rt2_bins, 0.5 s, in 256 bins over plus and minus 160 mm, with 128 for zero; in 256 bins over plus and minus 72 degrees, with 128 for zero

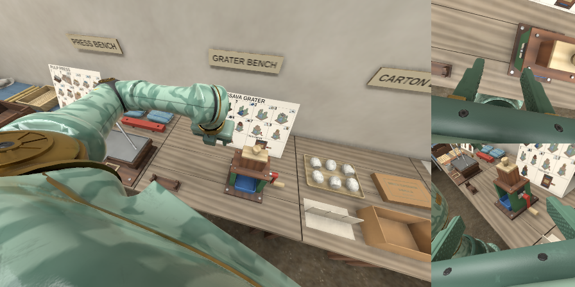R 339 -313 1148, 21 91 -35, 97 -24 -5, 110. L 363 208 1079, 33 10 -94, 30 -96 0, 50. Base. Camera 103 41 1454, 52 34 -79, 55 -84 0

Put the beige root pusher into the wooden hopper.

1 128 128 128 128 128 128 0 128 128 128 128 128 128 140 128 128 128
